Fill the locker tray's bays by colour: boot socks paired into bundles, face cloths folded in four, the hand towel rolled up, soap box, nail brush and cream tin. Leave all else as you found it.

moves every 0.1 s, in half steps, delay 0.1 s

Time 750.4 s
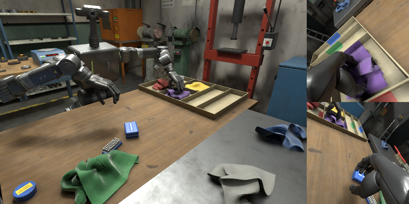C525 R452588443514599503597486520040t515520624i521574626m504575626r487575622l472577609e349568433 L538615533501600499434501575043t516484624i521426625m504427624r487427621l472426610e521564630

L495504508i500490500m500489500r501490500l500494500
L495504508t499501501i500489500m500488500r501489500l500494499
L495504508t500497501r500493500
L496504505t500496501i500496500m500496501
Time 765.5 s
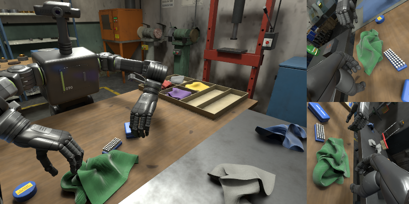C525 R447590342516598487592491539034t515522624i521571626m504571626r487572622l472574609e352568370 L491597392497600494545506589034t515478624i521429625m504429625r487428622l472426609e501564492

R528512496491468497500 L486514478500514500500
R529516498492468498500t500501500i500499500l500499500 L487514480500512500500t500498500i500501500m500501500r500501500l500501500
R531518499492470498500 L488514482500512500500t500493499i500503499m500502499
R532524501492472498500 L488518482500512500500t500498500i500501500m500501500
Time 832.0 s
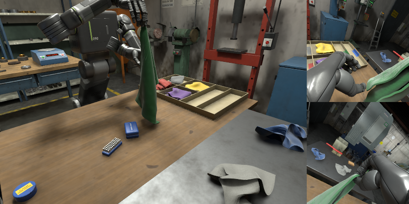C525 R494507454531588465558453433000t516543623i518558626m505555625r487550622l472553609e404510452 L494557485543553426412506453047t515484625i521422625m504422625r487422622l472420610e487569567

hold
hold
hold
L501498504
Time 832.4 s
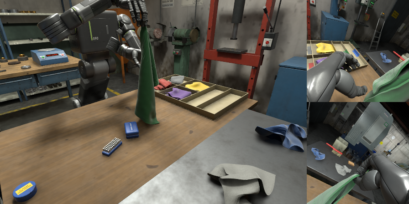C525 R494507454531588465558453433000t516543623i518558626m505555625r487550622l472553609e404510452 L494557485543552426412506453056t515489625i521418625m504418625r487418622l472415610e486569567

hold
L501498504
hold
hold
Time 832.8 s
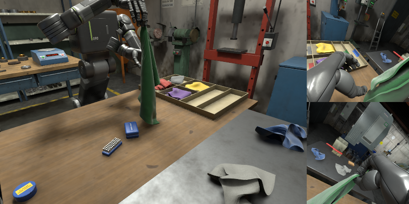C525 R494507454531588465558453433000t516543623i518558626m505555625r487550622l472553609e404510452 L494557485543552426412506453056t515489625i521418625m504418625r487418622l472415610e486569567

hold
hold
hold
hold
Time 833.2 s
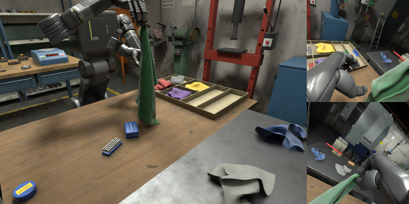C525 R494507454531588465557453433000t516543623i518558626m505555625r487550622l472553609e404510452 L494557485543552426412506453056t515489625i521418625m504418625r487418622l472415610e487569567

hold
hold
hold
hold
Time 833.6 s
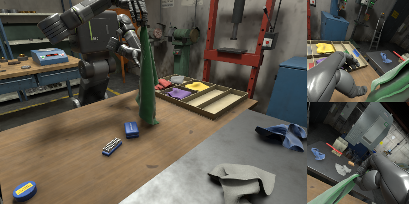C525 R494507454531588465557453433000t516543623i518558626m505555625r487550622l472553609e404510452 L494557485543552426412506453056t515489625i521418625m504418625r487418622l472415610e487569567

hold
hold
hold
hold
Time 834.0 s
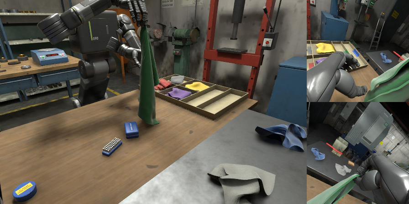C525 R494507454531588465557453433000t516543623i518558626m505555625r487550622l472553609e404510452 L494557485543552426412506453056t515489625i521418625m504418625r487418622l472415610e487569567

hold
hold
hold
hold
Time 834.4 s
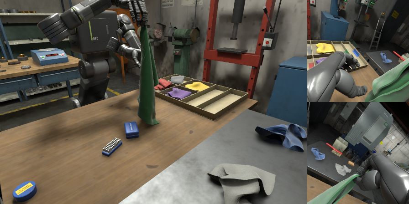C525 R494507454531588465557453433000t516543623i518558626m505555625r487550622l472553609e404510452 L494557485543552426412506453056t515489625i521418625m504418625r487418622l472415610e486569567

hold
hold
hold
hold
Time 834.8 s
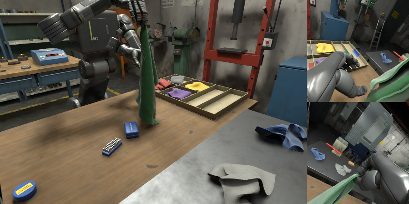C525 R494507454531588465557453433000t516543623i518558626m505555625r487550622l472553609e404510452 L494557485543552426412506453056t515489625i521418625m504418625r487418622l472415610e486569567

hold
hold
hold
hold
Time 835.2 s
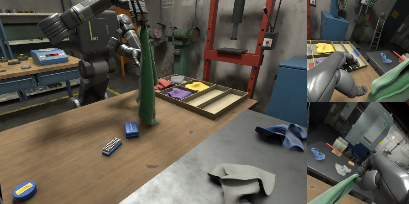C525 R494507454531588465557453433000t516543623i518558626m505555625r487550622l472553609e404510452 L494557485543552426412506453056t515489625i521418625m504418625r487418622l472415610e486569567

hold
hold
hold
hold
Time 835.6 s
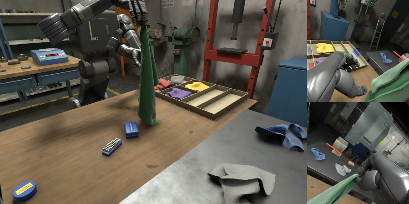C525 R494507454531588465557453433000t516543623i518558626m505555625r487550622l472553609e404510452 L494557485543552426412506453056t515489625i521418625m504418625r487418622l472415610e486569567

hold
hold
hold
hold
hold
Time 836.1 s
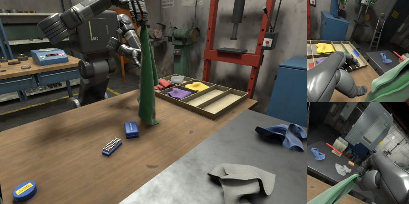C525 R494507454531588465557453433000t516543623i518558626m505555625r487550622l472553609e404510452 L494557485543552426412506453056t515489625i521418625m504418625r487418622l472415610e486569567

hold
hold
hold
hold
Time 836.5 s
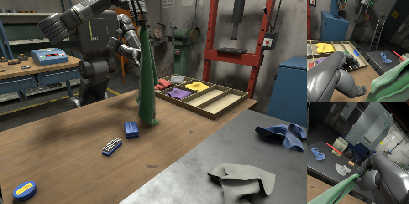C525 R494507454531588465557453433000t516543623i518558626m505555625r487550622l472553609e404510452 L494557485543552426412506453056t515489625i521418625m504418625r487418622l472415610e486569567

L497502492500498500500t500498500r500501500l500501500
L492508481500496500500t500497500i500503500m500503500r500502500e475504483
L491512475498494501500t500495500i500502500m500501500l500503500e479498478
L491514475499494503500t500498500m500502500r500502500l500501500e491488475
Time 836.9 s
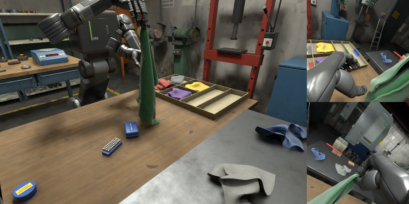C525 R494507454531588465558453433000t516543623i518558626m505555625r487550622l472553609e404510452 L494558483544552427413506452054t515487625i521418625m504418625r487418622l472416610e484570566

L492512477499494503500t500497500i500502500r500502500l500503500e498484475
L492512477498494501500t501493499i500505500m500503500r500502500e494484476
R501496504 L502510477t500499500i500501500m500501500e501482480
L510506475t500495500i500503500m500502500r500501500l500501500e514476481
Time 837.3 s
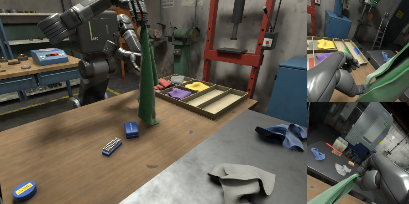C525 R494507454531588465557453433000t516543623i518558626m505555625r487550622l472553609e404510452 L492561477547553429415505448047t515483624i521422625m504420625r487421622l472419610e483567561

L516506473t500503500i499500500e520472482
L519506474t500502500i500501500m500502500r500501500l500501500e520472482
L516504480r500501500e516476487
L514504489t500501500r500501500l500501500e513482491
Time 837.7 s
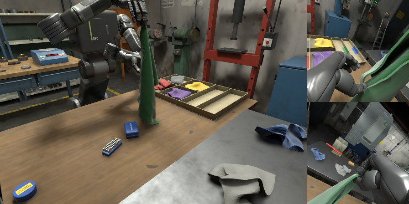C525 R494507454531588465557453433000t516543623i518558626m505555625r487550622l472553609e404510452 L495563471547552429415505447045t515482624i521423625m504422625r487422622l472420610e486562557

L513500491m500501500r500501500e513484494
L515500493e513486494
L509500496e507490496
hold
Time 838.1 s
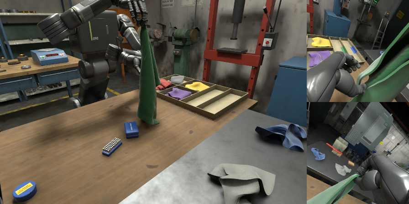C525 R494507454531588465557453433000t516543623i518558626m505555625r487550622l472553609e404510452 L498564468547552429415505447045t515483624i521423625m504423625r487423622l472421610e489558556

hold
Lt500497500i500503500m500503500r500503500l500501500
Lt500495500i500505500m500505500r500505500l500504500
L502498503e508492497
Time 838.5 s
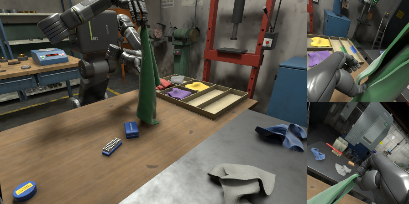C525 R494507454531588465557453433000t516543623i518558626m505555625r487550622l472553609e404510452 L499564468547552429415505448044t515483624i521424625m504424625r487423622l472421610e489558556

Lt500493499i500504499m500502499r500506500l500507500e509490496
Lt500499500i500501500m500501500r500501500l500501500
Lt500496500i500503500m500501500r500504500l500505500
Lt500502501i500499501m500500501r500498500l500499500
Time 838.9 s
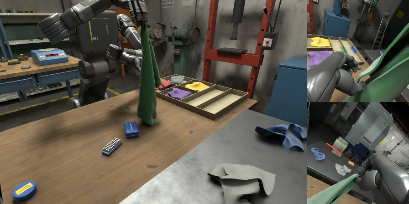C525 R494507454531588465557453433000t516543623i518558626m505555625r487550622l472553609e404510452 L499564468547552429415505447033t515476624i521429625m504428625r487430622l472427610e490557555

Lt500497500i500504500m500504500r500503500l500504500
L501498504t500494499m500502500r500505500l501505500e506492498
Lt500498500i500503500m500502500r500502500l501502500e508490497
Lt500496499i500503499m500501499r500504500l500504500
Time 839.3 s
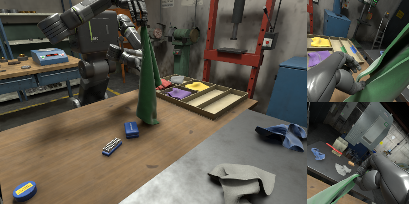C525 R494507454531588465557453433000t516543623i518558626m505555625r487550622l472553609e404510452 L499564468547553429415505448028t515474624i521432625m504431625r487432622l472430610e491556555

Lt501490497i500506498m500504499r500504500l500504500
L499496503t500499500i500501500m500501500r500502500l500502500
Lt500494499i500503500m500501500r500503500l500502499
Lt499503502i500501501m500503501r500501500
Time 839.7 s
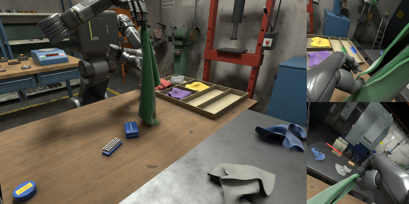C525 R494507454531588465558453433000t516543623i518558626m505555625r487550622l472553609e404510452 L499564468547552429415505447017t516467622i521437624m504434625r487436622l472434610e491555555

L501498504t499500501l500501500
Lm500504500
Lt501492498i500505499m500502499r500504500l500504500
Lt500500501i500501500m500501500r500500499l500501500
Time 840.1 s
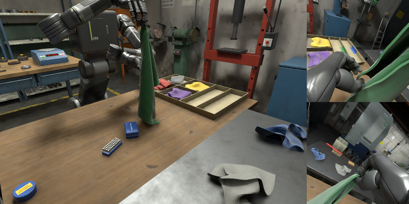C525 R494507454531588465557453433000t516543623i518558626m505555625r487550622l472553609e404510452 L499564468547552429415505448017t515469624i521438625m504437625r487437622l472435609e492555555

Lt501494498i500503499m500502499r500504500l500505500
Lt501486495i499507498m500505499r500503500
Lt503473488i499514495m500508497r500504500l500504500
Lm500507497r500503500
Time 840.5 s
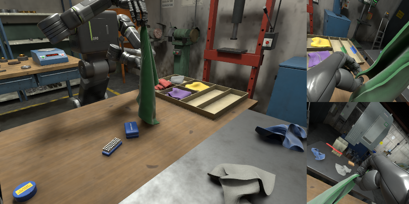C525 R494507454531588465557453433000t516543623i518558626m505555625r487550622l472553609e404510452 L499564468547552429415505448006t516461622i521442624m504439624r487441622l472440609e492555555

Li499512495m500505498r500502500l500502500
Lt502482492i499513495m500504499r500502500
hold
Li500514495m500505499r500502500l500501500
Lt503481491i500516494m501506498r500502500l500502500
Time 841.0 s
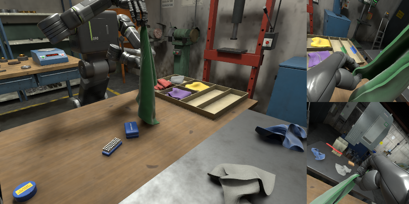C525 R494507454531588465557453433000t516543623i518558626m505555625r487550622l472553609e404510452 L499564468547552429415505448000t516455621i521442625m504443623r487445621l472443609e492555555

Li499516494
Lm501506498r500502500l500502500
Lt502480490i498517494
Lm500506498
Lr500501500l500501500
Lt502479489i498517493m500507497r500501500
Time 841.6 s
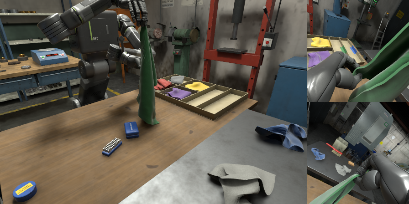C525 R494507454531588465557453433000t516543623i518558626m505555625r487550622l472553609e404510452 L499564468547552429415505448000t517455621i522442625m504445624r487448622l472445609e492555555

Ll500501500
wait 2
Lt502478489
hold
R498498504 L502496506i498518493
R494498506 L506486520503508501500r500501500l501501500
R488500508 L508476535507518500500
R485500510501498502500 L511470543509524499500
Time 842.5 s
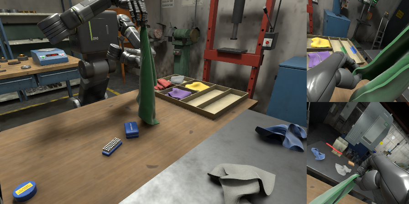C525 R494507454531588465557453433000t516543623i518558626m505555625r487550622l472553609e403510451 L499563469545553428414505449000t516455622i520442626m504446624r487449622l472447609e493555557

R483500511 L511470543507524500500m501506497
R482500509 L510470541507524500500
R482500509500498500500 L510472541509524499500e549484549
R482500509 L510472541509526499500
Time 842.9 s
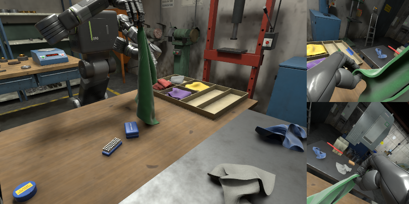C525 R490508455531589465558454433000t516543623i518558626m505555625r487550622l472553609e401511451 L501557478533557425407507465000t515455622i519442626m504446624r487449622l473447609e503554567

R482498509501498502500 L507472541509524499500
R482498509501496502500e484498494 L506470539511522498500
R484496508e484496494 L506466534513522494500
R484498508502498499500 L505466530516522492500
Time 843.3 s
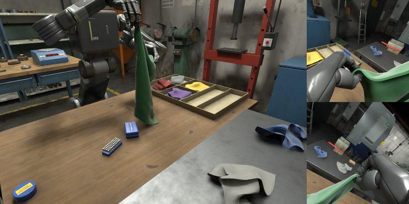C525 R487508457531589467560455434000t516543623i518558626m505555625r487550622l472553609e398511449 L502552486520563425402510483000t516455622i519442626m504446624r487449622l473447609e512551576

R483498511502498499500 L504466528516522492500
R480500510503496501500 L504468528517522494500
R480498510 L504466531516520495500
R480498510502498499500 L502466532515520493500e527464530
